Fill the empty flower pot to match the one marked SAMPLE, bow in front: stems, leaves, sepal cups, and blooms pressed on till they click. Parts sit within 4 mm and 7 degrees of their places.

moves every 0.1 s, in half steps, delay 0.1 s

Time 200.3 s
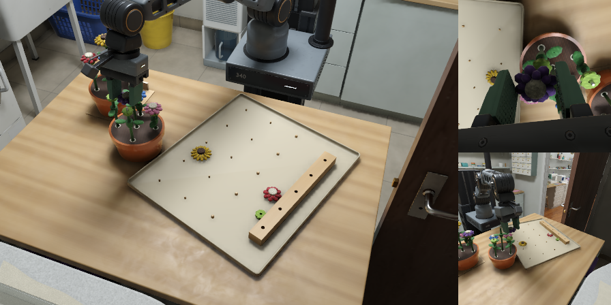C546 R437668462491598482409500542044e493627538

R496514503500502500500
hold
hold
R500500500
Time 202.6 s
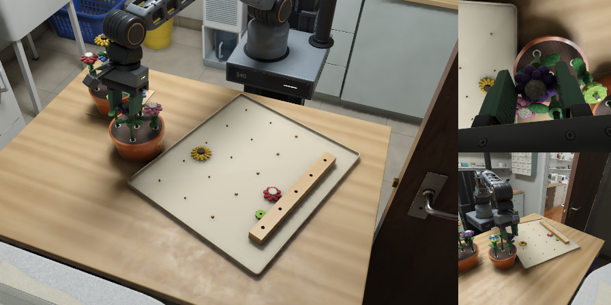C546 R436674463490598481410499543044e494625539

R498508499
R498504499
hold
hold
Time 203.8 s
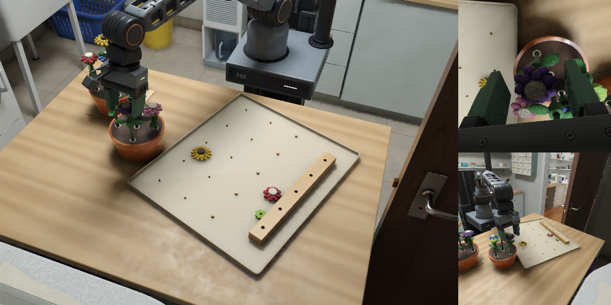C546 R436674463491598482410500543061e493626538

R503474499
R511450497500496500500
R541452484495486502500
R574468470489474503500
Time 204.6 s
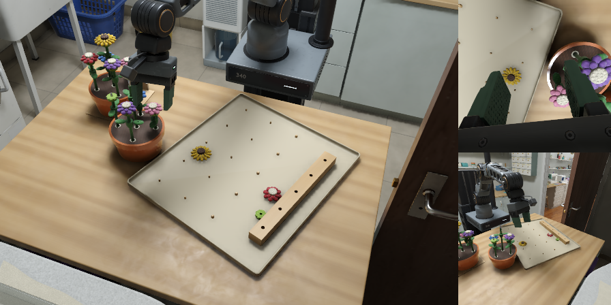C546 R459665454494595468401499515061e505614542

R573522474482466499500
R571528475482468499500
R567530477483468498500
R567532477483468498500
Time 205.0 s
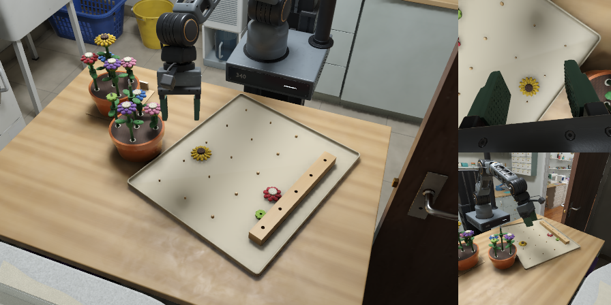C546 R475671448504589455401500490061e510610544

R566536479481468497500
R566534479482468495500
R563534480483468493500
R563538480483468493500
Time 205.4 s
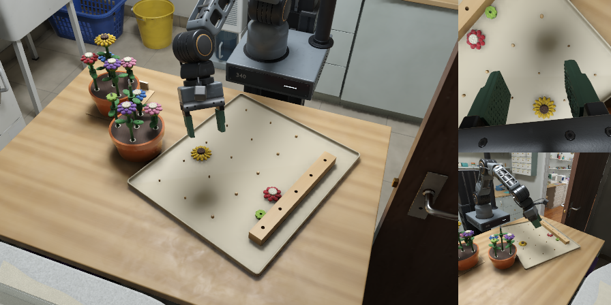C546 R489678443519582447406500466061e513610543

R565538481484468491500
R568538480484468491500
R571540479484468491500
R572542480485468490500
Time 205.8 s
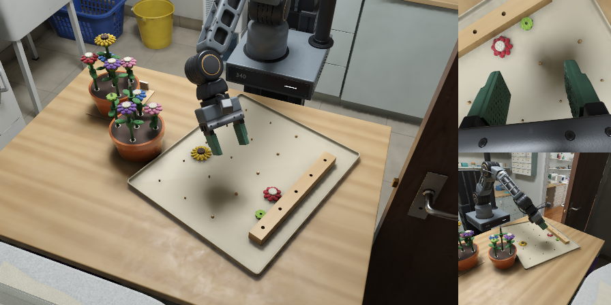C546 R504687438537574444417500444061e514614538

R575546480486466488500
R579548477488468489500
R576552478490472490500
R568552480493476492500
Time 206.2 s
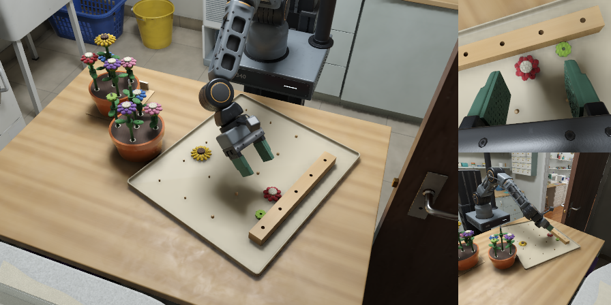C546 R521698433556565449432500426061e515623529

R550548484496484495500
R531538490498492499500
R515524497
R505512498
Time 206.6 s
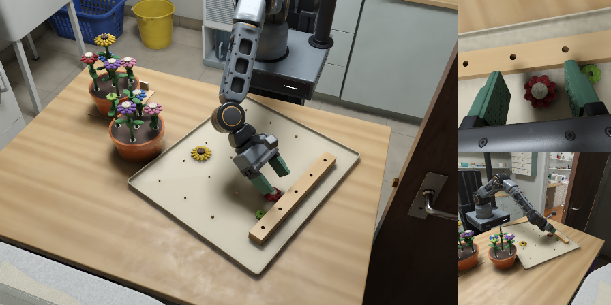C546 R529706431561563453439500421061e517629525

hold
R500502500
hold
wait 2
R498518499
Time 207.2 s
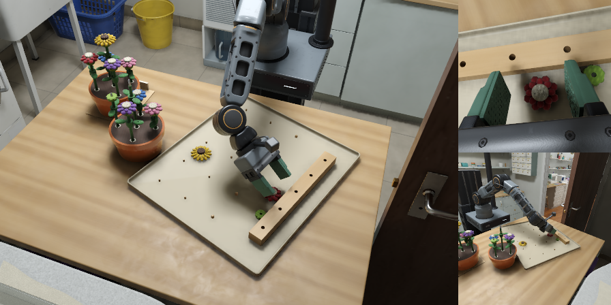C546 R529707431561563452439500421061e517630524

R498536499
R498538499501500498500
R500526500
R500512500
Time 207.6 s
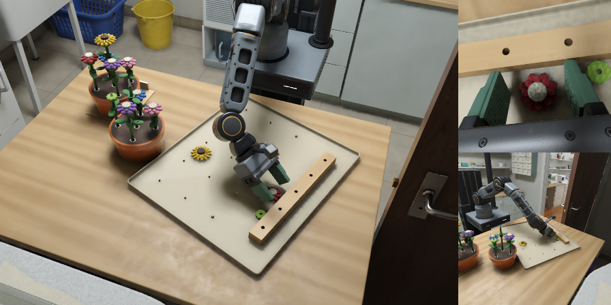C546 R529713431562563453439501421061e516634522

hold
hold
R500500500500500500472
hold
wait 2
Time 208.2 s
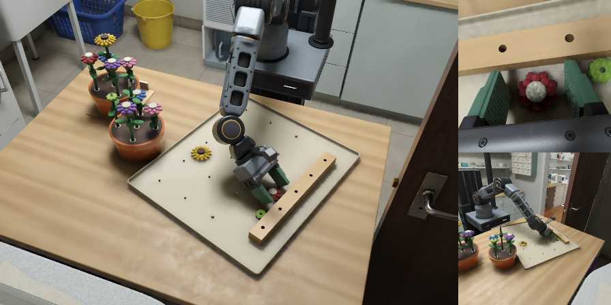C546 R529715431562563453439501421055e516634522

hold
hold
hold
hold
R494476503
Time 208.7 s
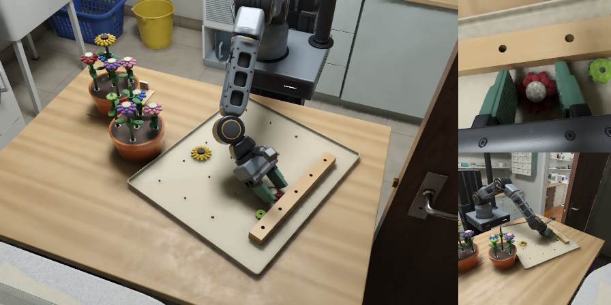C546 R529714431562563453439501421044e516634522

R485452506500504500500
R462438516500510500500
R439438524500516500500
R425438529500520500500
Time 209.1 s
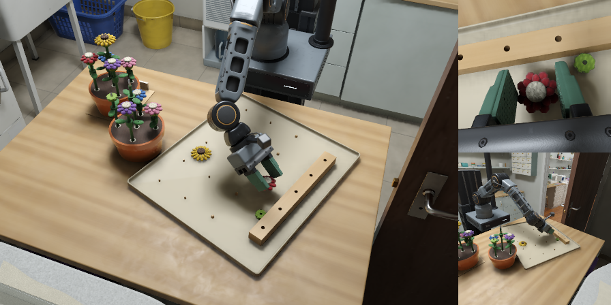C546 R521702434558563448433500426044e514625528

R420442534500522500500
R418446533500524500500
R416446532500526500500
R416446534502526501500
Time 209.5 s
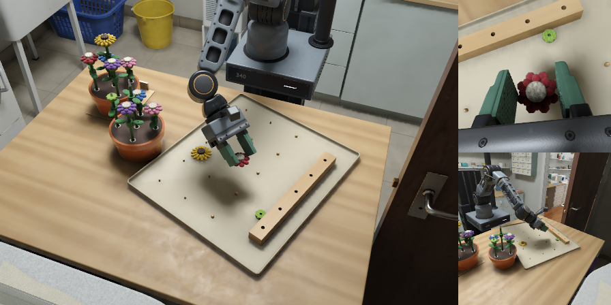C546 R506691440549563439422500437044e511617536

R418448533502528501500
R416448532500528500500
R416446534500528500500
R416446534500530500500
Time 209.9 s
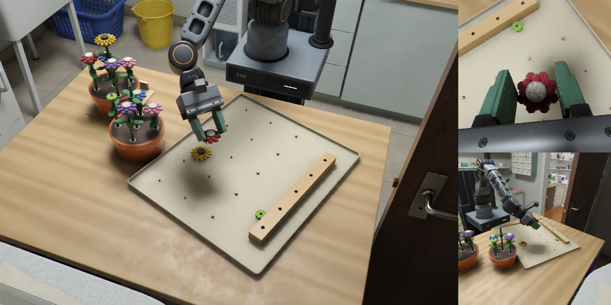C546 R485678449533563430409501458044e508608548

R418448533500530500500
R416448534500530500500
R416448534502528501500
R416446534502528501500
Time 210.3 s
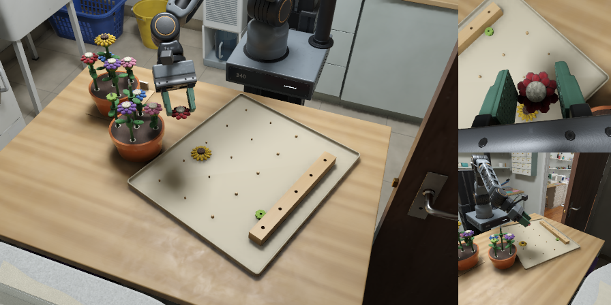C546 R466666456517563424402501479044e507604556

R416446534500528500500
R413448534499530502500
R412452536499528502500
R412456536500528500500
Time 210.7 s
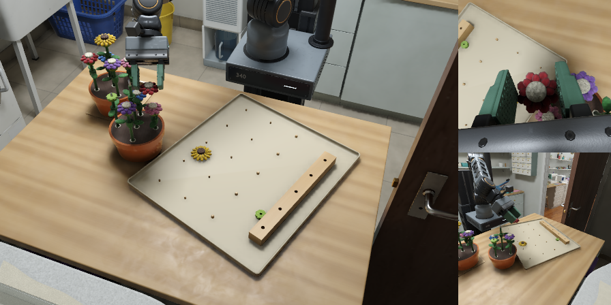C546 R447655464500563423400500500044e505603561

R409466537500528500500
R408488539500526500500
R414514537500524500500
R444546524500516500500
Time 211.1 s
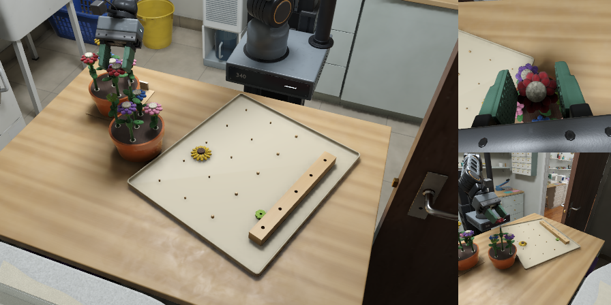C546 R430651472487563424402501518044e502603563

R475568509499508502500
R493566501
R499548502
R502530501
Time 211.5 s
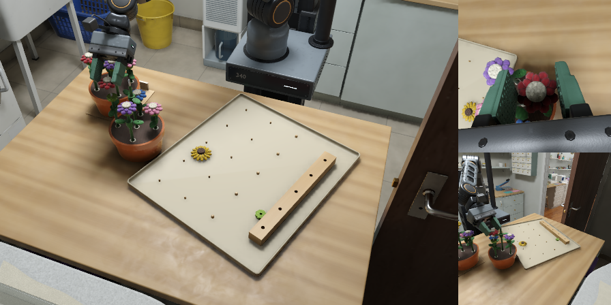C546 R424664474482563424403500523044e497606561

R502514501
R501506498
hold
R500502500
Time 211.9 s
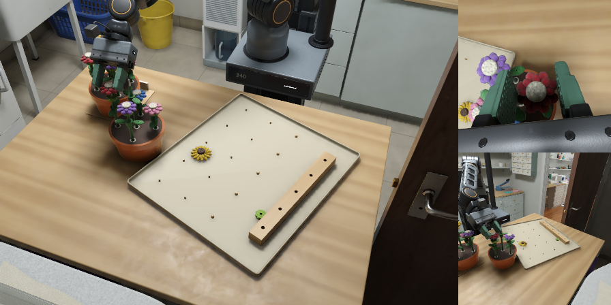C546 R424667474482563424403500523044e497607561

hold
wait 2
R502506501
R502514501
R502516501
